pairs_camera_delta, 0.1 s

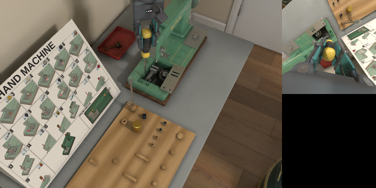R 15 -165 854, 0 58 81, -98 17 -12, 27. Base. Camera 840, -1 -57 -82

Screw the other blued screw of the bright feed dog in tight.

position x=+0 y=+3 z=+1 rotation rx=+0.2 ry=+14.7 rz=+20.2 grip=-27 | base forward=+0 left=+0 turn_left=+0.0
